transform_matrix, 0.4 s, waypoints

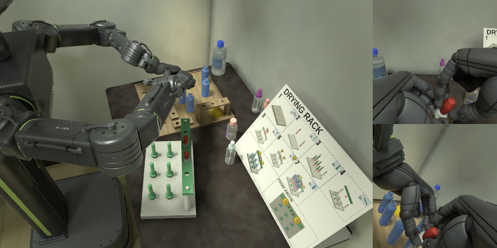R 549 4 187, 7 37 -93, 69 66 31, 7, tips 13 28 104, 20 49 105, 5 46 105, -8 34 54, -18 33 48. L 548 18 172, 26 -64 -72, -93 -38 -1, 12, tips 13 -23 104, 20 -50 105, 5 -46 105, -9 -34 51, -18 -34 46. Base. Camera 383 -762 875, 15 65 -75, 97 -24 -1
right matrix: -0.725 0.685 0.072 0.549 0.658 0.658 0.366 0.004 0.204 0.313 -0.928 0.187; gripper: 0.007; thumb: 0.013 0.028 0.104; index: 0.020 0.049 0.105; middle: 0.005 0.046 0.105; ring: -0.008 0.034 0.054; little: -0.018 0.033 0.048
left matrix: 0.266 -0.927 0.265 0.548 -0.672 -0.375 -0.638 0.018 0.691 -0.008 -0.723 0.172; gripper: 0.012; thumb: 0.013 -0.023 0.104; index: 0.020 -0.050 0.105; middle: 0.005 -0.046 0.105; ring: -0.009 -0.034 0.051; little: -0.018 -0.034 0.046
base: 0.000 0.000 0.000

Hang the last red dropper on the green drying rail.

right matrix: -0.725 0.685 0.072 0.549 0.658 0.658 0.367 0.004 0.204 0.313 -0.928 0.188; gripper: 0.000; thumb: 0.013 0.032 0.104; index: 0.019 0.045 0.104; middle: 0.005 0.045 0.105; ring: -0.008 0.035 0.052; little: -0.018 0.033 0.046
left matrix: 0.266 -0.927 0.264 0.549 -0.672 -0.375 -0.638 0.018 0.691 -0.008 -0.723 0.171; gripper: 0.013; thumb: 0.013 -0.022 0.104; index: 0.020 -0.052 0.105; middle: 0.005 -0.047 0.105; ring: -0.008 -0.034 0.051
